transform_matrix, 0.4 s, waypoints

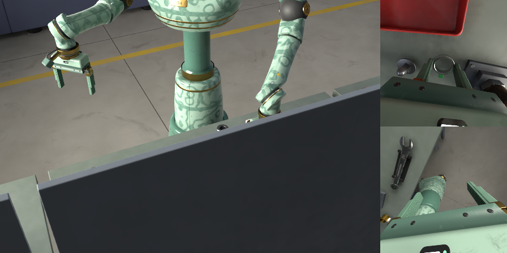R 379 -276 1091, 0 0 -100, 0 -100 0, 110. L 242 339 901, -1 0 -100, 70 -72 0, 49. Base. Camera 1418 590 1927, -72 -32 -62, -38 92 -4
right matrix: 1.000 0.000 0.000 0.379 0.000 -1.000 0.000 -0.276 0.000 0.000 -1.000 1.091; gripper: 0.110
left matrix: 0.719 0.695 -0.007 0.242 0.695 -0.719 -0.003 0.339 -0.007 -0.002 -1.000 0.901; gripper: 0.049
base: 0.000 0.000 0.000

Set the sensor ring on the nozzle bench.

left matrix: 0.719 0.695 0.000 0.242 0.695 -0.719 -0.004 0.337 -0.003 0.003 -1.000 0.874; gripper: 0.064
base: 0.000 0.000 -0.001
